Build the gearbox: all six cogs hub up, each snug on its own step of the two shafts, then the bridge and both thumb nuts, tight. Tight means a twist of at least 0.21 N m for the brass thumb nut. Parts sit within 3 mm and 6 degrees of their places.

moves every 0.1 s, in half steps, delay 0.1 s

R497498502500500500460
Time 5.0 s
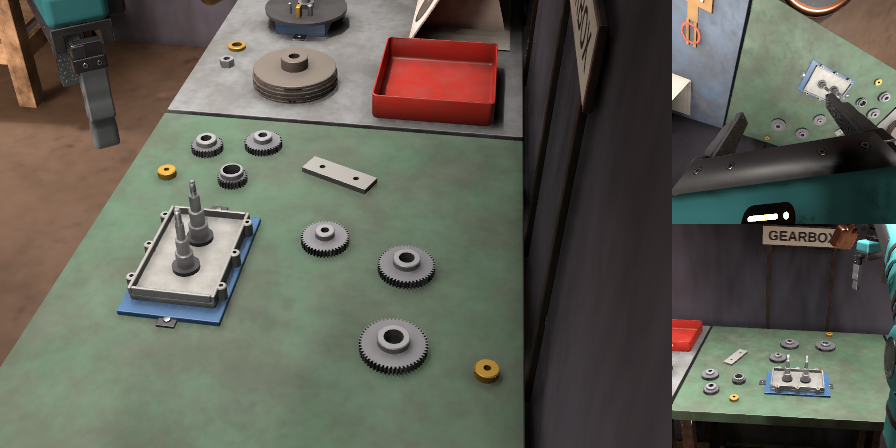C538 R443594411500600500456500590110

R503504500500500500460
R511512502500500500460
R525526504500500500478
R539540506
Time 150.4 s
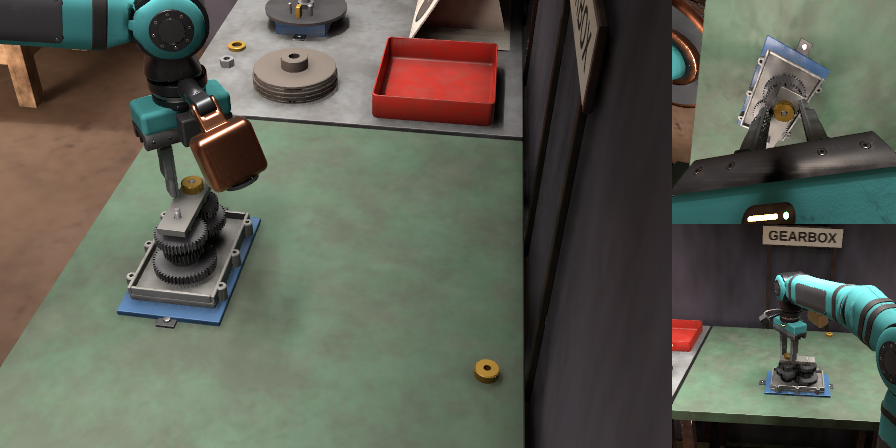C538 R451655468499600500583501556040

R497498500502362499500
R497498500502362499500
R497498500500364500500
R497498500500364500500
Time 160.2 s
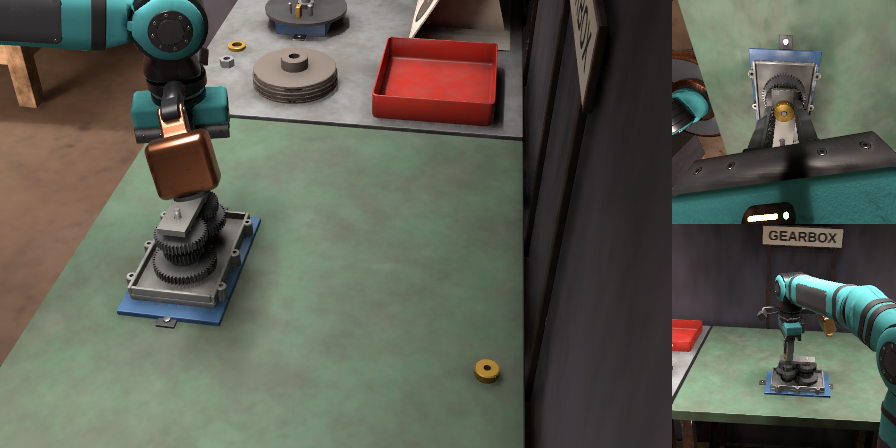C538 R451655468500600500600500509027

R497498500500524500500
R497498500500548500500
R497498500500582500500
R497496500500608500500
R497496500501626502500
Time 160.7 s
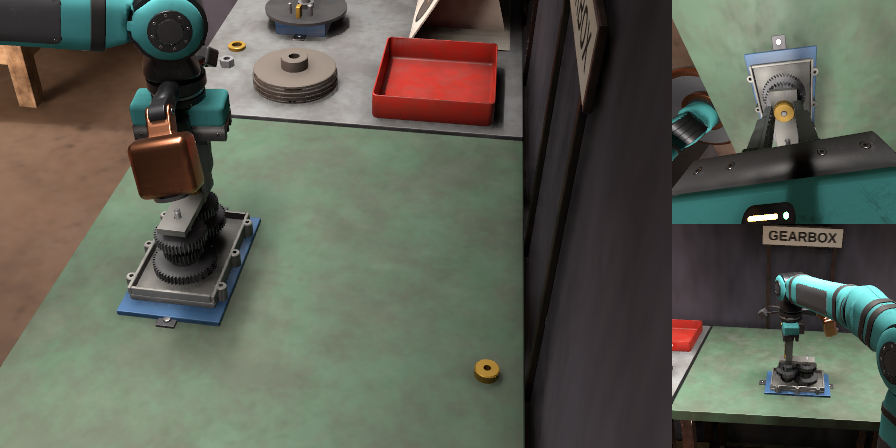C538 R451655468500600500599500487028

R498498501501630502500
R498498501500616500500
R498498501500592500500
R497498500501558502500
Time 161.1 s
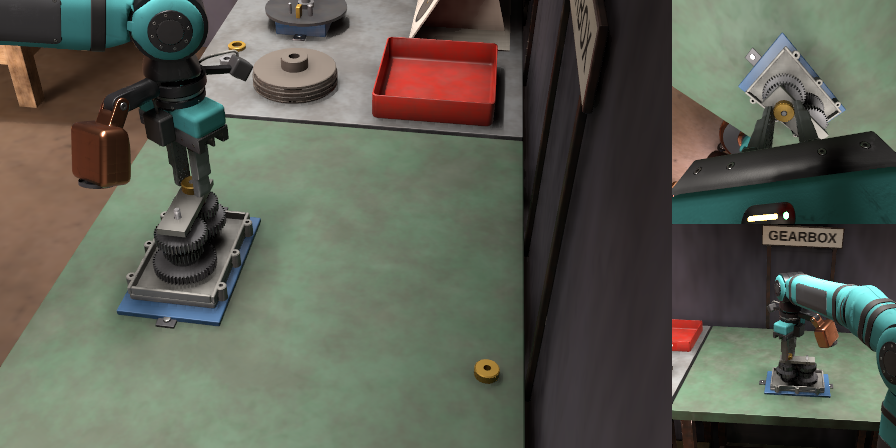C538 R452655468501600500568500427027

hold
hold
hold
hold
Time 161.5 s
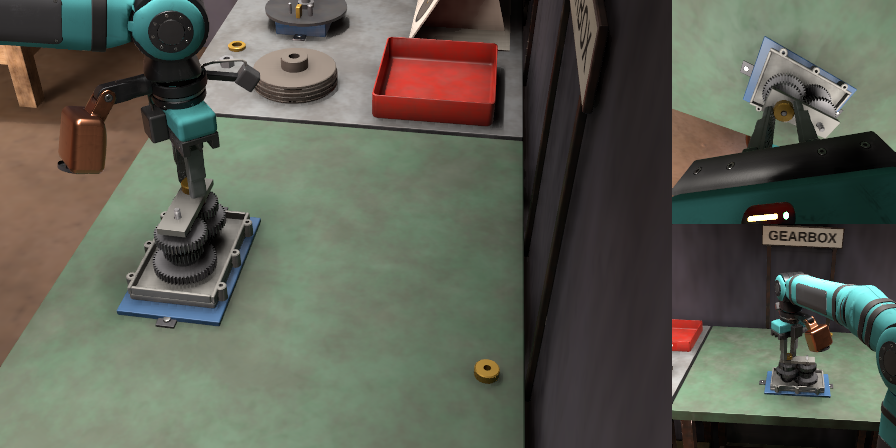C538 R451655468500600500548500412027

hold
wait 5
R498498501500502500490
hold
hold
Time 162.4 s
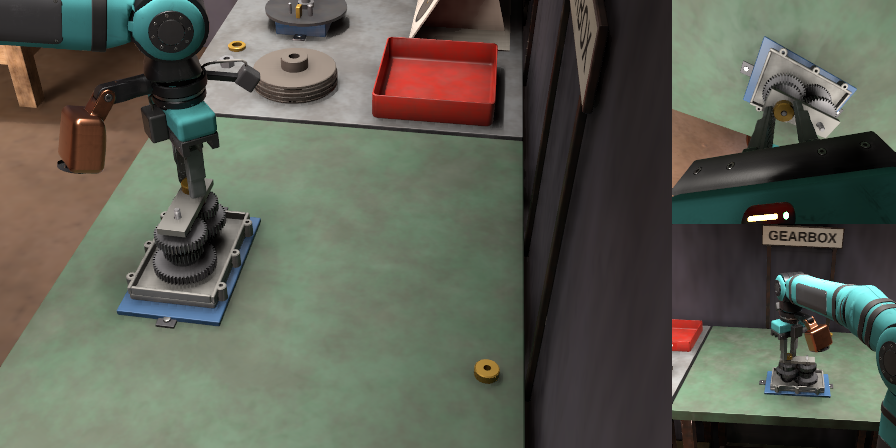C538 R451655468500600500548500412027

hold
hold
hold
R498498501500504500500
R497498500500508500500
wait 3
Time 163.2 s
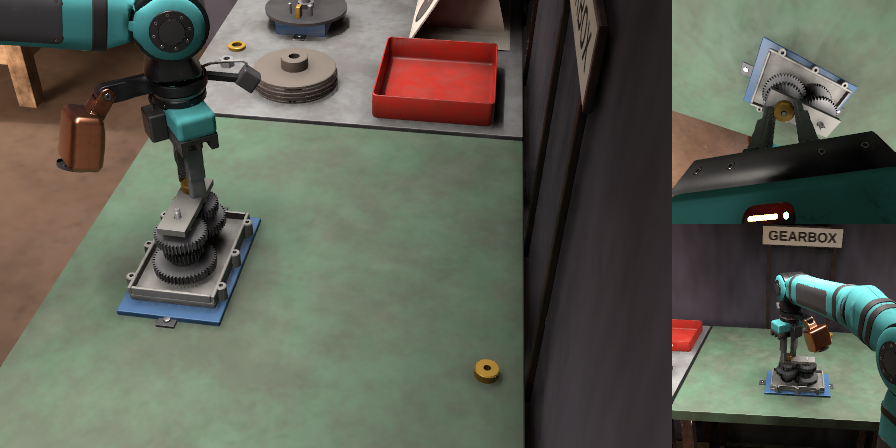C538 R451655468500600500546500411027

hold
R497498500500508500500
R498498501500510500500
R498498501500510500500
hold
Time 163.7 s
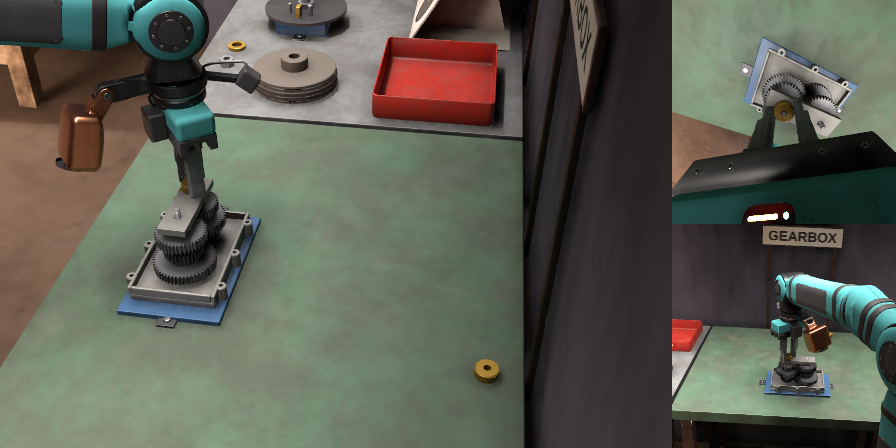C538 R451655468500600500544500410027

hold
hold
R497498500500506500500
R497498500500510500500
hold
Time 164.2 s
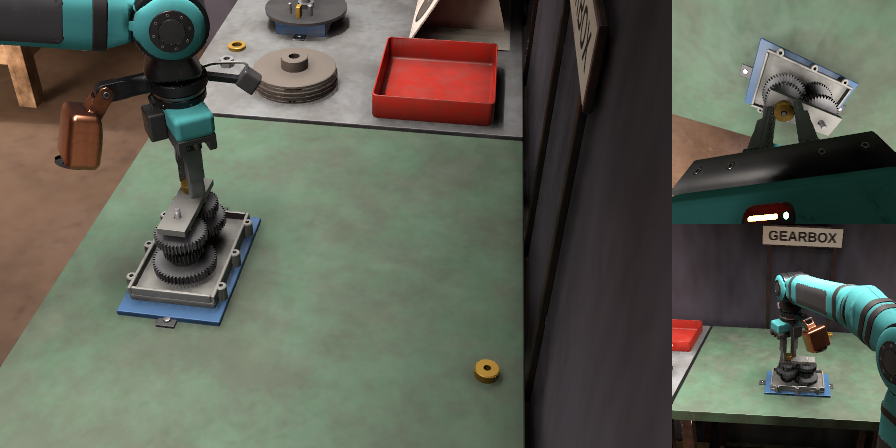C538 R451655468500600500542500409027

hold
hold
hold
hold
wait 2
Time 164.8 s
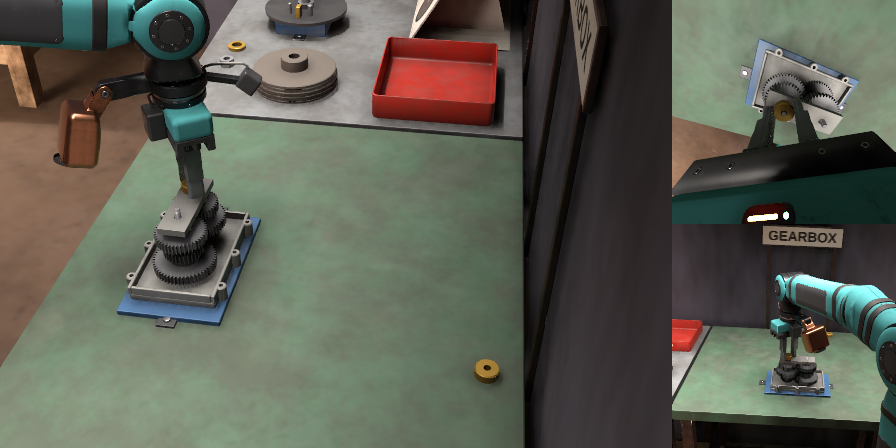C538 R451655468500600500539500408027

hold
hold
R497498500500502500515
R497498500500502500513
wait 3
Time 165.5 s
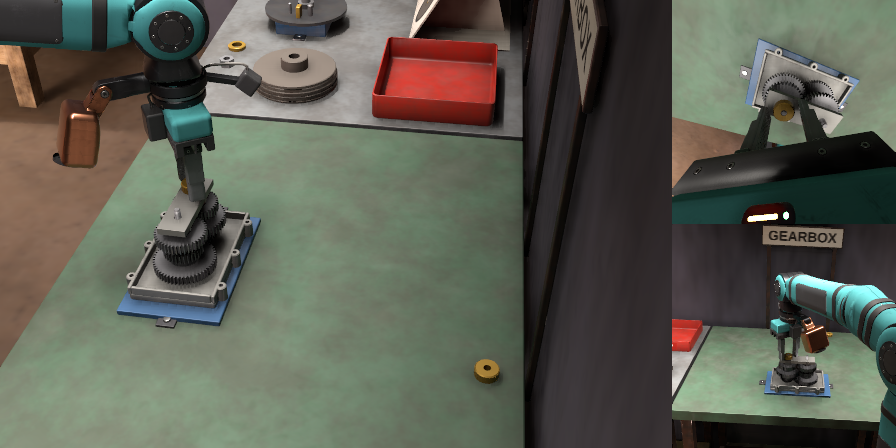C538 R451655468499600500538500407040

hold
R498500501502480499500
R498500501502438499500
R497498500500398500500
R497498500499374498500
R497496500499384498500
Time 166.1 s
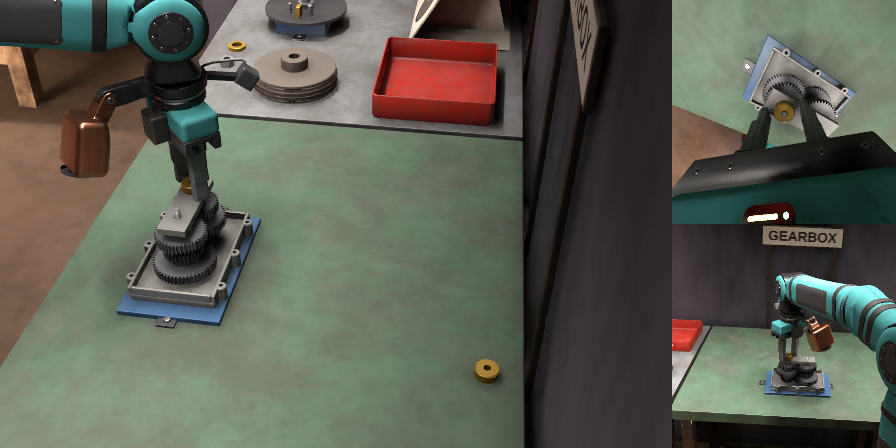C538 R451656468500600500560501420040

R497498500500422500500
hold
hold
hold
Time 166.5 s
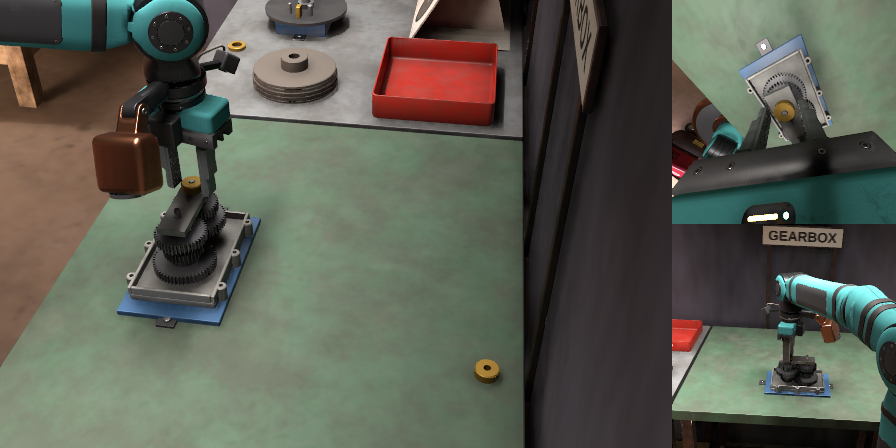C538 R451656468499600500592501460040

hold
R498496501499500498460
hold
hold
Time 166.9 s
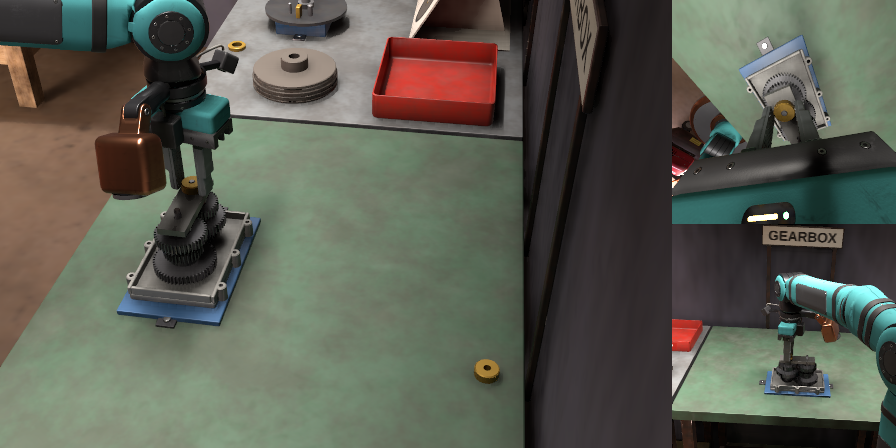C538 R451656468500600500592500462027

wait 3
R498498501502510499500
R498498501502520499500
R498498501500528500500
R497498500500530500500
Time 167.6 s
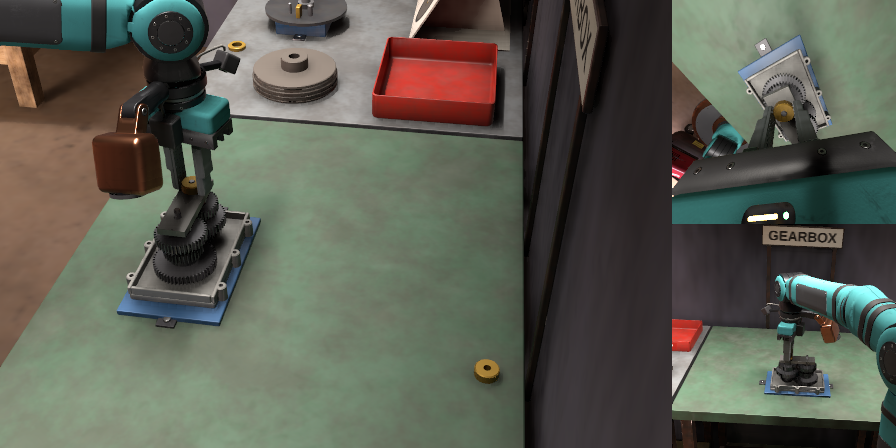C538 R451656468500600500590500457026

R497498500500524500500
hold
hold
hold
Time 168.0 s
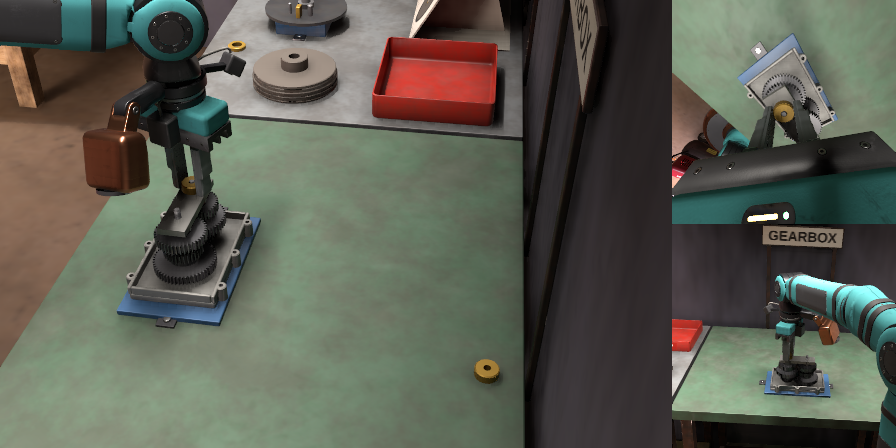C538 R451656468500600500585500447026

hold
R496498501500512500500
R496498501500522500500
R498498501500530500500
R498498501500530500500
